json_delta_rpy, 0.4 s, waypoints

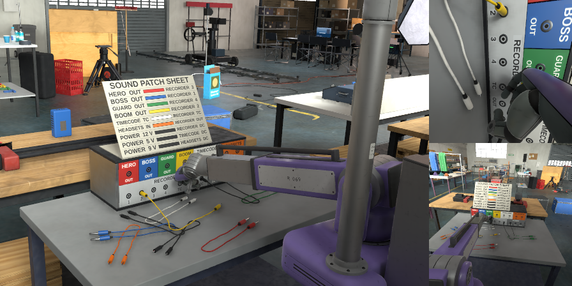R 848 56 71, 32 -66 -68, 90 43 0, 7, tips 17 29 104, 18 67 105, 6 36 86, -8 31 78, -18 32 70. Base. Camera -653 910 751, 81 -52 -28, -53 -85 4

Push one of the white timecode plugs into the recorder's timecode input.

{"arm": {"position": {"x": -0.8, "y": -7.2, "z": -15.1}, "rotation": {"roll": 0.1, "pitch": 0.0, "yaw": -0.1}, "thumb": {"thumb_x": -0.2, "thumb_y": -0.3, "thumb_z": -0.3}, "index": {"index_x": 0.2, "index_y": 0.0, "index_z": 0.1}, "middle": {"middle_x": -0.1, "middle_y": 0.3, "middle_z": 0.4}, "ring": {"ring_x": 0.1, "ring_y": -0.3, "ring_z": -0.5}, "little": {"little_x": 0.3, "little_y": 0.1, "little_z": 0.4}}, "base": {"forward": 0.4, "left": -0.5, "turn_left": 0.0}}
